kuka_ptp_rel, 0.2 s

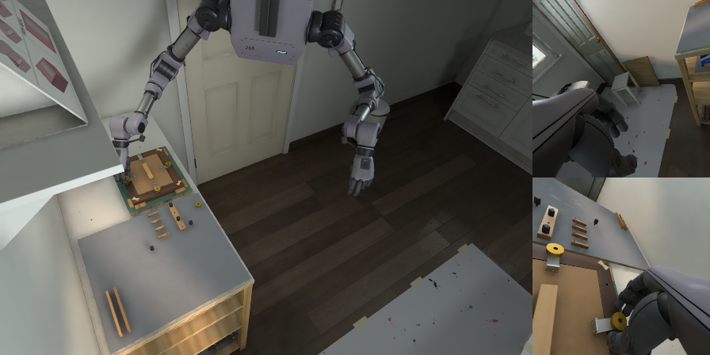R joints -10 39 83 50 -36 -14, 413 -521 58, 3 1 -100, 100 6 4, 31, tips 14 24 124, 23 70 125, 5 69 126, -11 40 61, -27 38 56. L joints -20 42 122 25 -59 24, 402 401 202, 1 -1 -100, -100 1 -1, 34, tips 15 -23 124, 23 -71 125, 5 -71 125, -11 -40 66, -27 -38 60. Torso joints 709. Base. Camera 1288 117 1142, -68 -4 -73, -14 99 8

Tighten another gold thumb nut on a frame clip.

R: PTP_REL {A1 1.73, A2 2.02, A3 -2.31, A4 11.47, A5 -2.46, A6 -15.57}
R: GRIP(29.6)
R: SET_ring({ring_x 0.2, ring_y -0.3, ring_z 3.1})
R: SET_little({little_x -0.5, little_y -0.8, little_z 1.2})
L: PTP_REL {A1 0.20, A2 -0.30, A3 -0.03, A4 -0.05, A5 -0.18, A6 -0.22}
L: GRIP(34.0)
